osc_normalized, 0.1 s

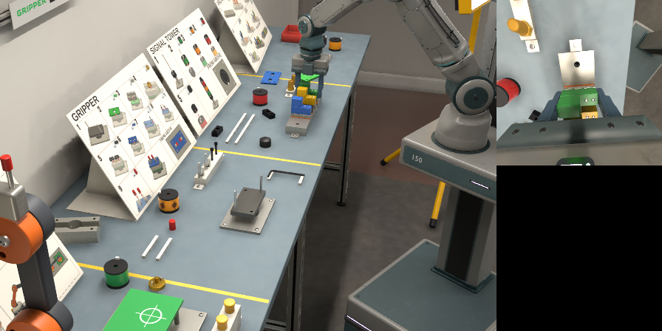R 189 -474 61, 0 0 -100, -50 87 0, 60. Base. Camera 1655 760 899, -60 -62 -50, -72 70 0

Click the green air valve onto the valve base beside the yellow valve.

[-0.001, 0.000, -0.016, 0.000, -0.001, -0.022, 0.10, 0.000, 0.000, 0.000]
